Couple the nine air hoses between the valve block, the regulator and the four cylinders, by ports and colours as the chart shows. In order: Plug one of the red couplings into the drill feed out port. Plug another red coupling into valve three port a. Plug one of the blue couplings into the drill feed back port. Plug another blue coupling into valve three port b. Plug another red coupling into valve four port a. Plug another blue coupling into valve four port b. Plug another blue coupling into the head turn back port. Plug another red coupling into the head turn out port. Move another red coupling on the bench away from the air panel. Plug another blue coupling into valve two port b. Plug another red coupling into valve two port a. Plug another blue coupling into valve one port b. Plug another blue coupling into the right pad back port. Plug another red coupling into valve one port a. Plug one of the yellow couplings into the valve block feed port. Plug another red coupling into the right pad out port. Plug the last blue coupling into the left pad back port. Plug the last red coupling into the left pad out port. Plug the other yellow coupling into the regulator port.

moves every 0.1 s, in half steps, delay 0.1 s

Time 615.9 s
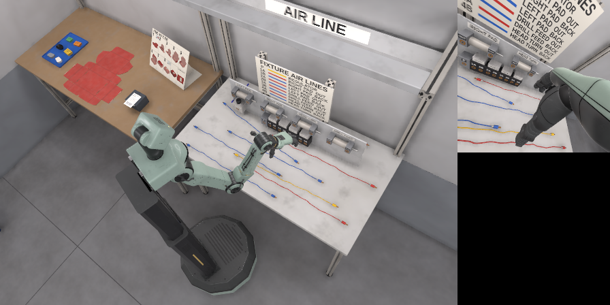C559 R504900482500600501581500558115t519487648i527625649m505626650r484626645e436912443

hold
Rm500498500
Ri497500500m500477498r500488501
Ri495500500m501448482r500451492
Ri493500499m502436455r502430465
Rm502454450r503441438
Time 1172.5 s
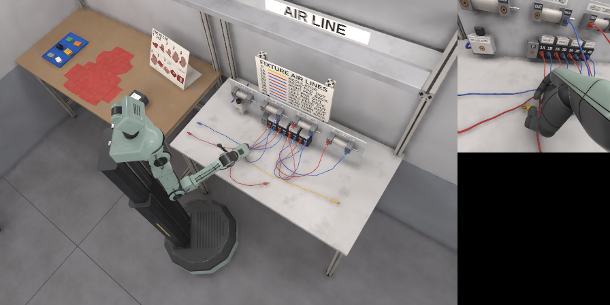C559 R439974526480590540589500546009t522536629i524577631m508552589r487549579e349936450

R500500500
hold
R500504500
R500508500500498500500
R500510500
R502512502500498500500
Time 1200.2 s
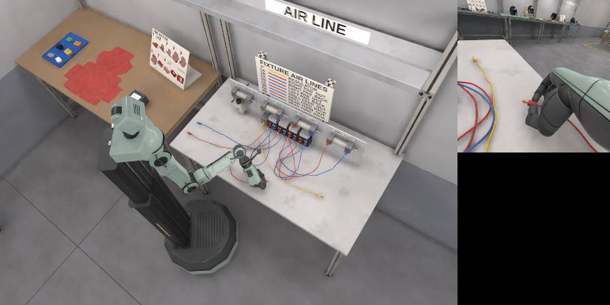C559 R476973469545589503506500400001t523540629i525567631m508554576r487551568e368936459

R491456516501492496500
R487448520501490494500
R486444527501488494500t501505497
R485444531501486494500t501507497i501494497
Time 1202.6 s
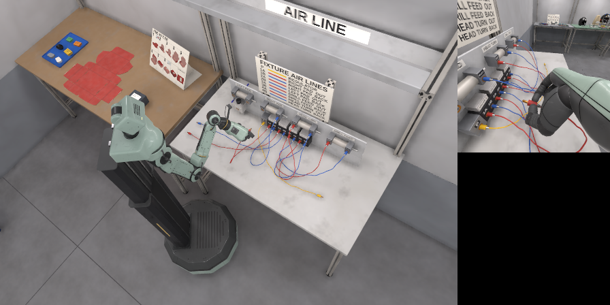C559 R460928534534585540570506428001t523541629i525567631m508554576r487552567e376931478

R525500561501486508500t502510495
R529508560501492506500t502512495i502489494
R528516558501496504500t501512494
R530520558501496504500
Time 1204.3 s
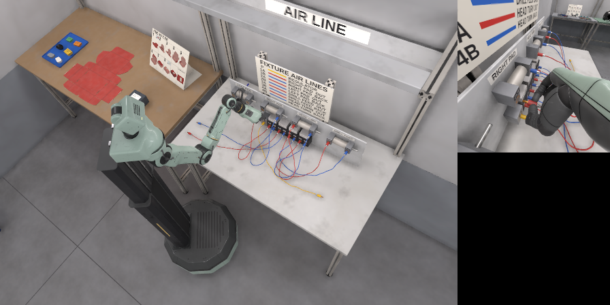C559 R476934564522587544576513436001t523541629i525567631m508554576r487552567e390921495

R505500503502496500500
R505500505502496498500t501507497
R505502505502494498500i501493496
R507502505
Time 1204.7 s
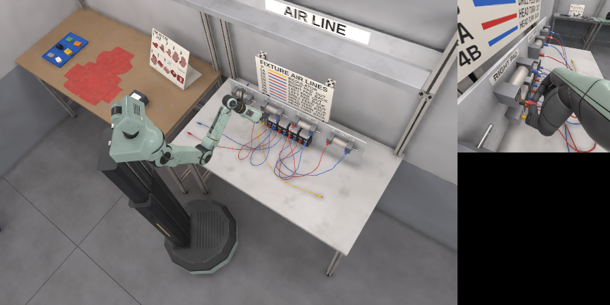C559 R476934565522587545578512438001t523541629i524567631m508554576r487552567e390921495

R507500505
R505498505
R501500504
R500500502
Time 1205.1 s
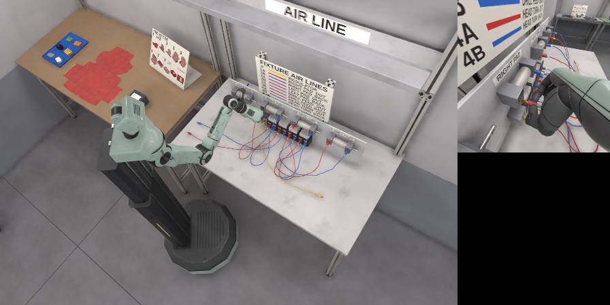C559 R478934566521586545579512439000t523541629i525567631m508554576r487552567e391921495

R500500502
R502498502
R502500502
R502500502
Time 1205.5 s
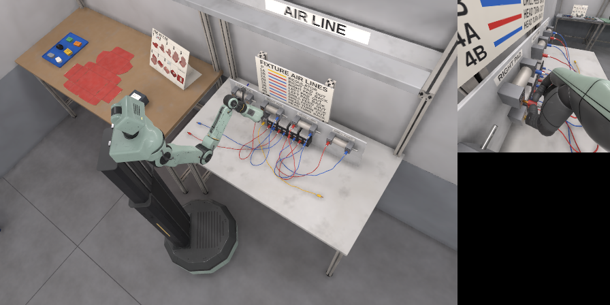C559 R478934567521586546579512439000t523541629i525567631m508554576r487552567e391920496

R500500502
R500498502
R503500504
hold
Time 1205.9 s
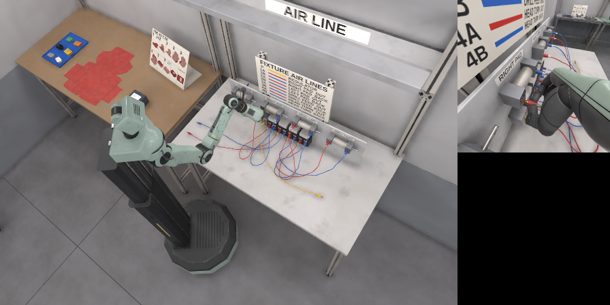C559 R478934567521586546579512439000t523541629i525567631m508554576r487552567e391920496

hold
R503500504t502508496i501492495
Rt502510496i502491495
R500500500t502512495i502489494r500499500
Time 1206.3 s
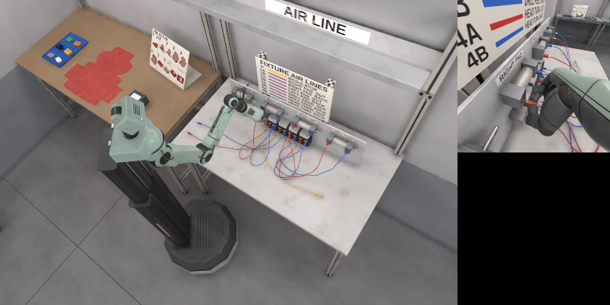C559 R479934567521586546579512439000t523541628i525567631m508554576r487552567e391920496

Rt503513494
Ri502488494
hold
hold
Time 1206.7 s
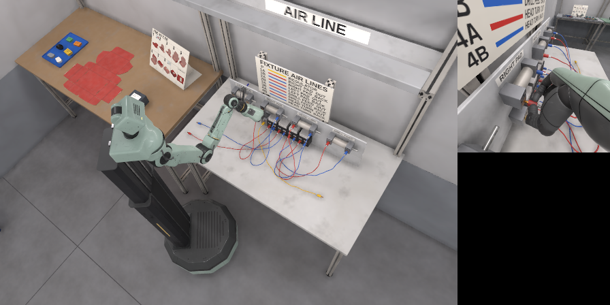C559 R478934567522586546579512439000t523541629i525566631m508554576r487551567e391920496

hold
Rt502511495i502490494
Rt503515492i503486491
R502498502t503518490i504483489
Rt503521489i504481488
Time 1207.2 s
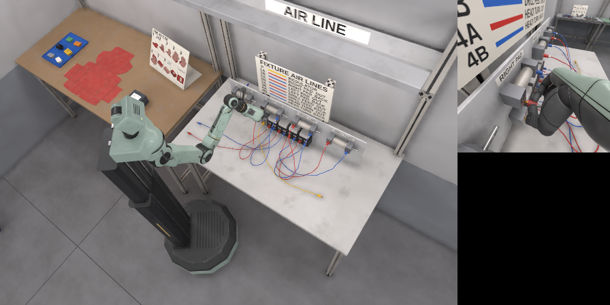C559 R478934567521586546579512439000t523541629i525566631m508554576r487551567e391920496

R503498504t504523487i505479486
Rt504524486i505478485
R503498504
R505498505
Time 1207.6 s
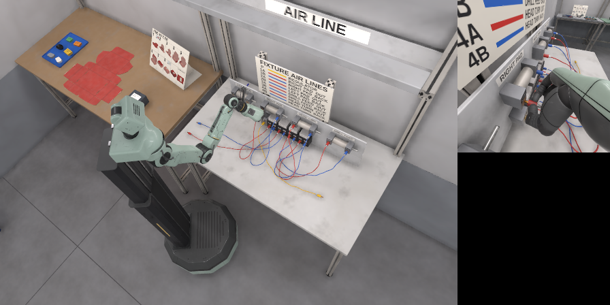C559 R478934567521586545579512439000t523541629i525566631m508554576r487551567e391920496

R505496507
R507496507
R508498509
R505496507
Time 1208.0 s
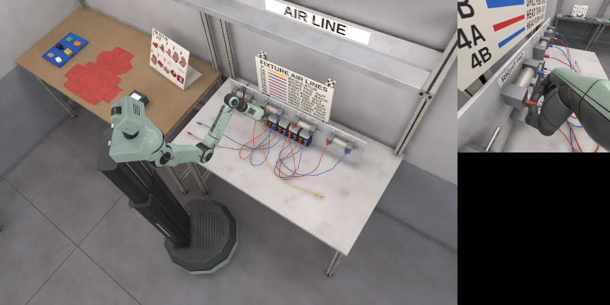C559 R479934568521587545579512439000t523541629i525566631m508554576r487551567e392919497

R508498509
R508498511
R508498513
R508498513
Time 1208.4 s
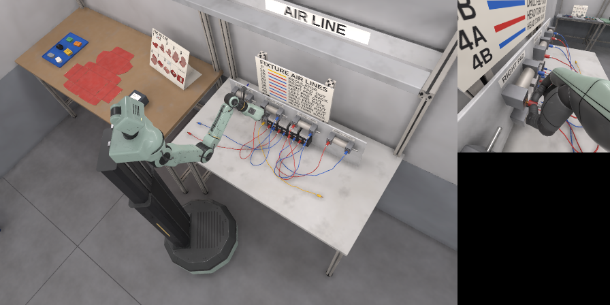C559 R479934568521587545578512439000t522541629i525566631m508554576r487551567e392919498

R508500513
R509500515
R511500514
R511500516
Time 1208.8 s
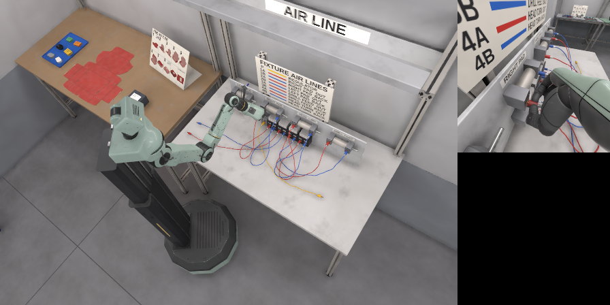C559 R480934569522586545578512439000t522541629i525566631m508554576r487551567e393918498

R509500515
R509500515t504523486i505478484
R511500516
R511500518
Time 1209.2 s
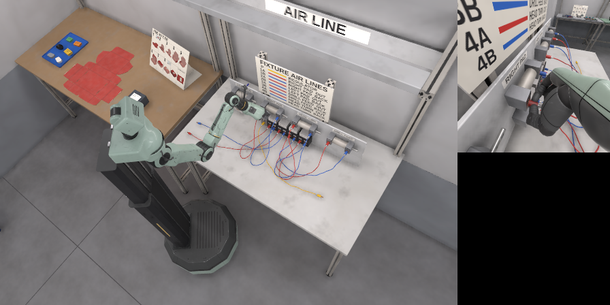C559 R480934570522587545578512439000t521542628i525566631m508554576r487551567e393918499

R512500520
R512500520
R514500522
hold
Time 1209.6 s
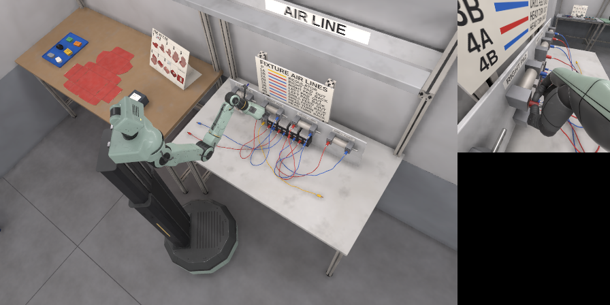C559 R481934570522587545578512439000t519542628i524567631m508554576r487551567e394917499

hold
R506500511
R501502504
R496502499
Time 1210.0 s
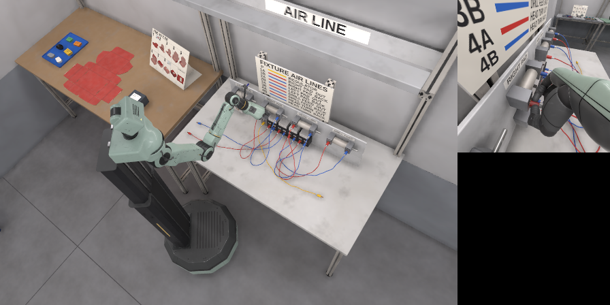C559 R481934570522586546578512439000t519542628i525567631m508554576r487551567e393918499

R491502493
R491500493
hold
hold
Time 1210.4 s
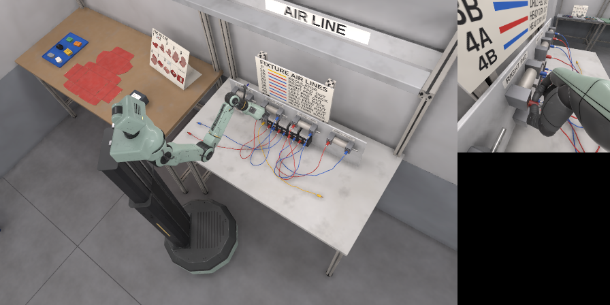C559 R480934570522586545579512439000t521542628i525567631m508554576r487551567e393918498

hold
R496500499t502512494i502487493
R498500500t499500500i500499500
Rt500499500i500501500
hold
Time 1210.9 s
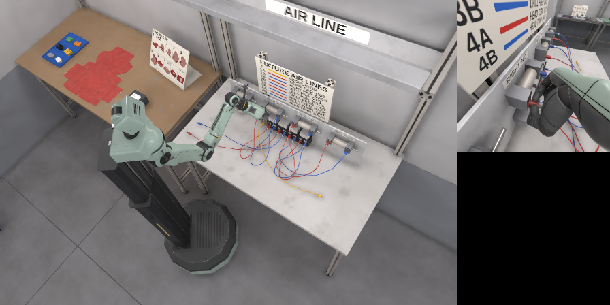C559 R480933570522586546579512439001t520541628i524568632m508554576r487551567e393918498

Rt500499499i500501499
Rt500499500
Rt501495500i500505499m500500501r500500501
Rt501490502i499511499m500499506r500498506
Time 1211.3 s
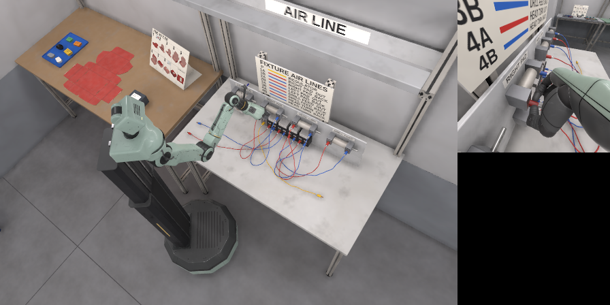C559 R480934570521586546579512439004t520539628i524570631m508554576r487551567e393918498

Rt502492501i499511499m500498509r500497508
Rt501498500i499505500m500498509r500497508
R500496498t501502499i500499500m500500507r500499506
R499488492t500503500i500498500m500501505r500500504
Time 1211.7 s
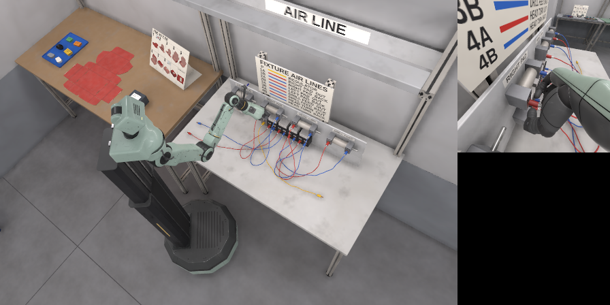C559 R480934570521586546579512439013t522533628i523579631m508551586r487548577e393918498

R496476487500498500500
R488462478500492500500r500500502
R480456467500486498500
R471462460500478498500
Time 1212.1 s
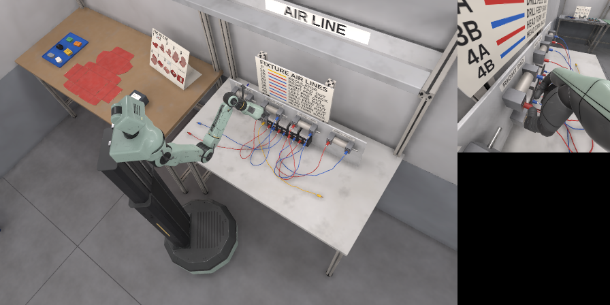C559 R477926565520586547582512444012t522535629i523578630m508552589r487548580e392920496

R461472460500472498500
R445484473500470498500
R430492494500470498500
R421498512500472498500
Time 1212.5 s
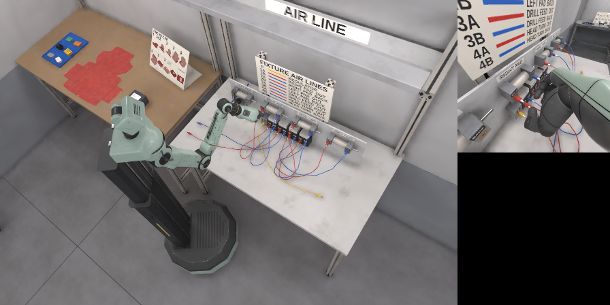C559 R465922559511586550593510463012t522535629i523578630m508553589r487548580e386926488

R416500520500474498500
R415500525500474498500
R417498526500474498500
R419500524498474500500
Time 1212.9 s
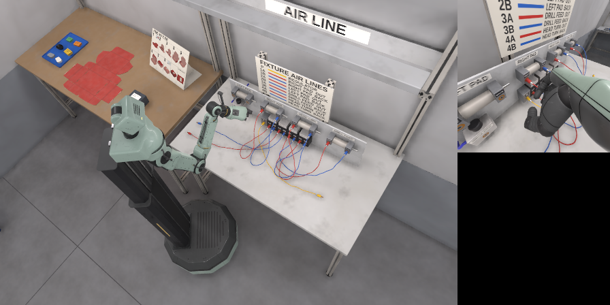C559 R446921565503586551598507482012t522535629i523578630m508553589r487548580e378929484

R419504522498472500500
R419510522500470498500
R419516522500470498500
R419524522500470500500
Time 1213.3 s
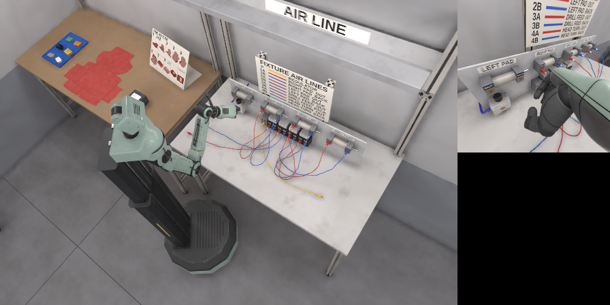C559 R427924570493587549600505504012t522535629i523578630m508553589r487548580e371932480

R423530521500470500500
R427536523500470498500
R429540522502472498500
R429544522502472500500
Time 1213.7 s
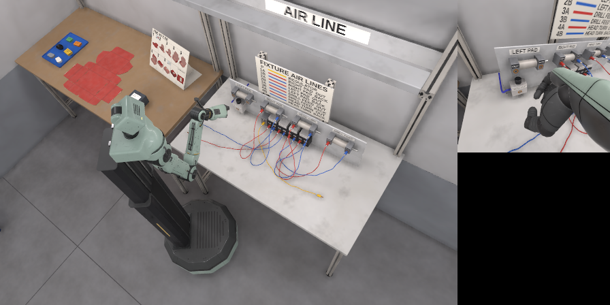C559 R410931575484587546597504526012t522535629i523578630m508553589r487548580e365934473

R431548524500472500500
R435552523500470498500
R437554523500470498500
R439552525500470498500
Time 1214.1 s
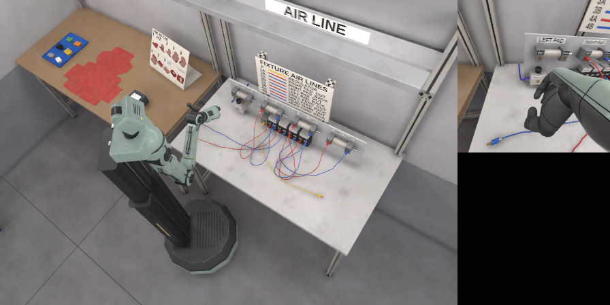C559 R394942580476588541588502547012t522535629i523578630m508553589r487548580e361935467

R441556524500470498500
R447560523502470498500
R451566523502470498500
R455572522500470500500
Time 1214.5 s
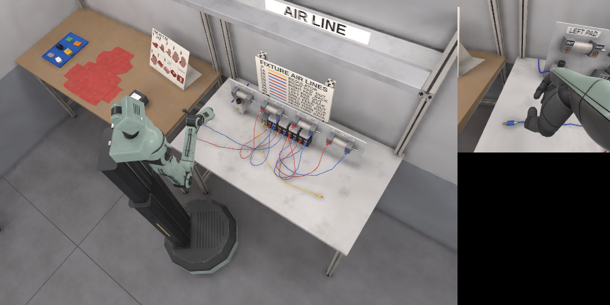C559 R382956585469589534575501566012t522535629i523578630m508553589r487548580e359936464

R459572521500472500500
R467566520502474498500
R474558517502478498500
R482544511500484500500
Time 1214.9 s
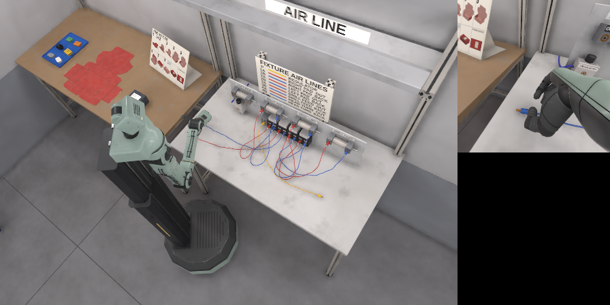C559 R374971589464590527560500580012t522535629i523578630m508553589r487548580e359936465

R489530506500490500500
R494516503
hold
R500500500500500500500
